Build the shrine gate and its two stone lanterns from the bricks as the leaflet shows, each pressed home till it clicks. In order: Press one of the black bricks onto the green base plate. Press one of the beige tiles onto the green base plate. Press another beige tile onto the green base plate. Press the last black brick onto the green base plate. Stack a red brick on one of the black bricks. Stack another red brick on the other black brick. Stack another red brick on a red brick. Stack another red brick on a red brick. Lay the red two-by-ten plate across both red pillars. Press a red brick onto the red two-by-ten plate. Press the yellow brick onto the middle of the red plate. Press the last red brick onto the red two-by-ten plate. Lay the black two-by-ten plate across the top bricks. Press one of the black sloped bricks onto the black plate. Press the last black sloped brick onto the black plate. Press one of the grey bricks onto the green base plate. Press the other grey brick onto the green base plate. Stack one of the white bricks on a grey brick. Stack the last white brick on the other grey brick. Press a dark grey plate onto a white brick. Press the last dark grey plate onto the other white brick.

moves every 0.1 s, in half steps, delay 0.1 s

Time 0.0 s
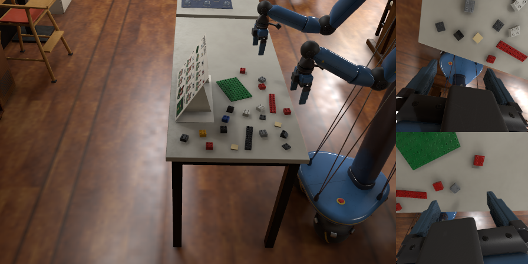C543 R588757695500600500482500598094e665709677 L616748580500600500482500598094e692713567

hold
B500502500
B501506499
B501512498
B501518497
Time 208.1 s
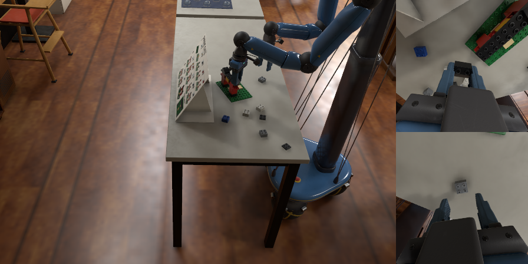C543 R599781688500600500434500575052e674730712 L554767633500600500555500584030e630723611

L502496510500466500500
L502496510500464500500
L502496510500464500500
L501496511500464500500
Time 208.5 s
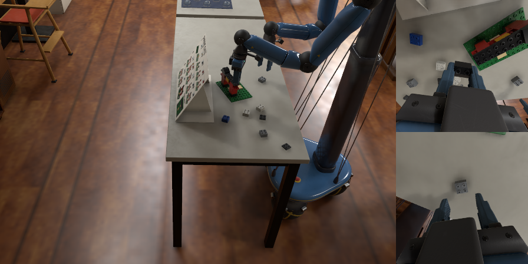C543 R599781688500600500434500575052e674730712 L555766636500600500530500595030e630723612

L501496511500464500500
L501496508500464500500
L501498511500466500500
L501498511500466500500
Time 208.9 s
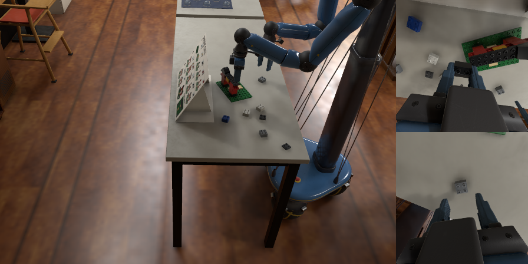C543 R599781688500600500434500575052e674730712 L555766638500600500498500600030e629722613

L499498510500464500500
L499498510502464501500
L501498508502464501500
L502498507500464500500
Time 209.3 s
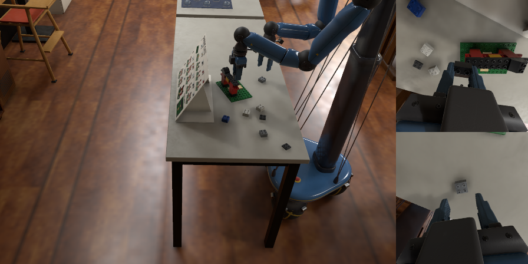C543 R599781688500600500434500575052e674730712 L555765640500600500474500597030e629722614

L501498508500466500500
L501498508500466500500
L502498510500464500500
L502500510500464500500
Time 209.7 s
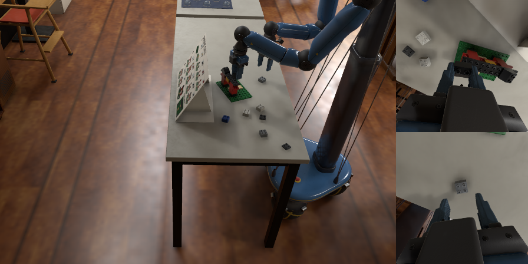C543 R599781688500600500434500575052e674730712 L555765642500600500449500586030e629722615

L501500508500464500500
L499500507500464500500
L501502508500464500500
L501502508500464500500
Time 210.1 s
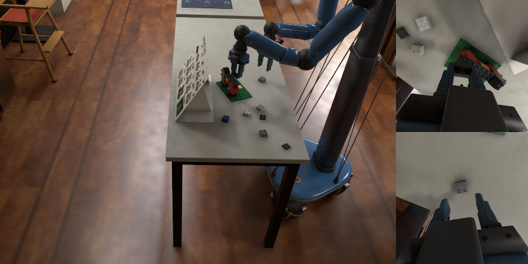C543 R599781688500600500434500575052e674730712 L555765644500600500427500568030e628722616

L501500508500466500500
L502500507500468500500
L502500504500480500500
hold
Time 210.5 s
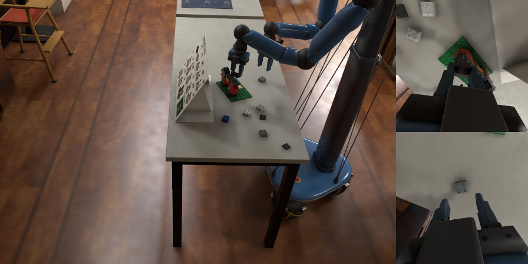C543 R599781688500600500434500575052e674730712 L555765646500600499411500546030e628721616

hold
L500500503500484500500
L500502506500468500500
L499502507500464500500
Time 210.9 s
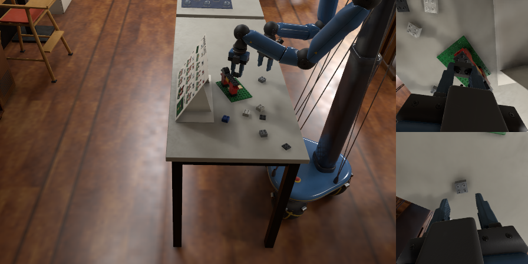C543 R599781688500600500434500575052e674730712 L555766646500600499408500539030e628721617

L498500506502464501500
L498502506502466501500
L500504506500466500500
L500504506500464500500
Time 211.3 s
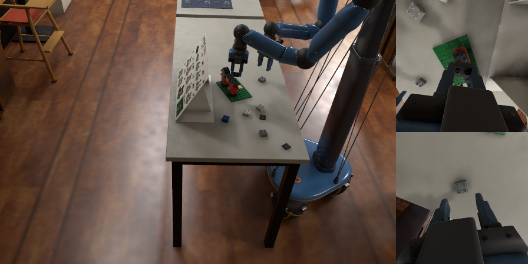C543 R599781688500600500434500575052e674730712 L555766648500600500401500512030e628721617

L499504507500464500500
L499506507500466500500
L500506506500468500500
L500506503500472500500
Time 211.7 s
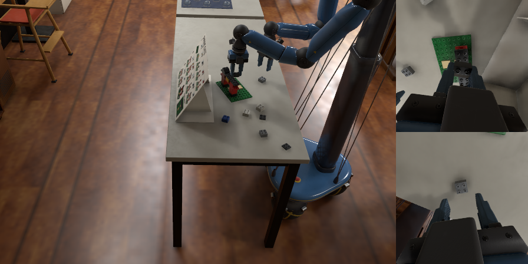C543 R599781688500600500434500575052e674730712 L555767649500600500401500484030e627721618

L500508503500476500500
L500508503500478500500
L500510500500482500500
L500518500500490500500
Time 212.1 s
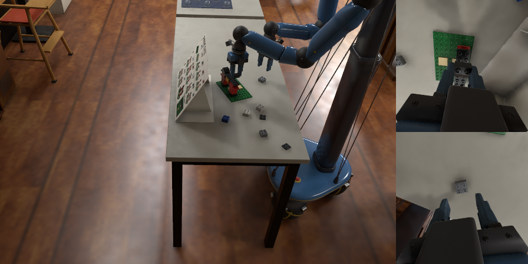C543 R599781688500600500434500575052e674730712 L555769650500600500407500463030e627721618

L502528501
L502526501
L500520500
hold
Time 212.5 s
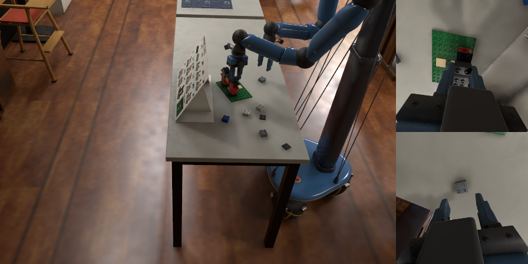C543 R599781688500600500434500575052e674730712 L555775650500600500408500460030e628721618

L500502500
hold
hold
L499500502
L497500503
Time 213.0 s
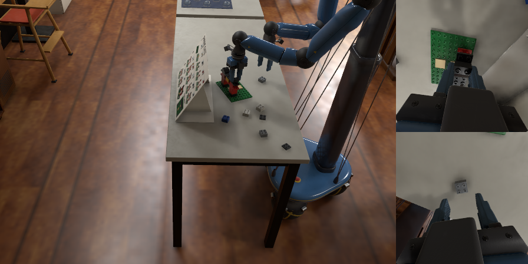C543 R599781688500600500434500575052e674730712 L555776650500600500408500461030e628721618

L497500503
L500502500
hold
L500502500
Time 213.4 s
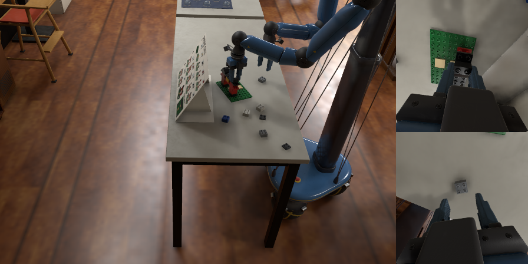C543 R599781688500600500434500575052e674730712 L554776650500600500408500461030e627721618

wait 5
L500498500
hold
hold
hold
L500502500
L500504500
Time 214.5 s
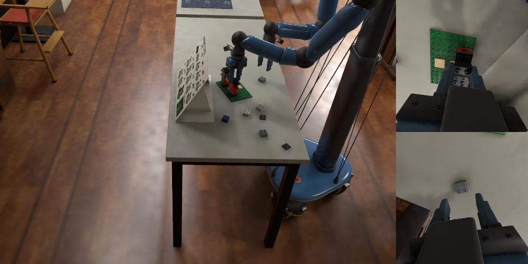C543 R599781688500600500434500575052e674730712 L554776651500600500408500461030e627721618

L500506500
L500508500
L500512500
L500516500
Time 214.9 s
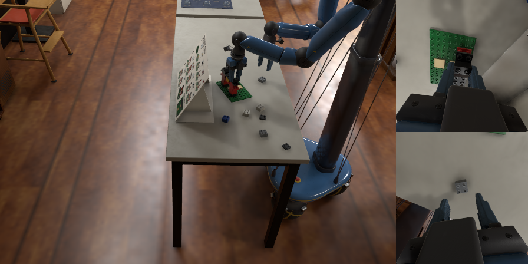C543 R599780688500600500434500575052e674730712 L554777651500600500408500461030e627720618

L500520500
L500522500
hold
hold
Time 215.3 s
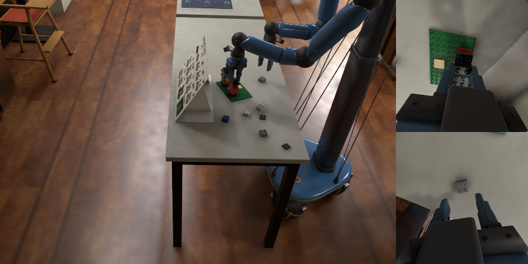C543 R599780688500600500434500575052e674730712 L554777651500600500408500461030e627720618

hold
L500514500
L500508500
L500504500
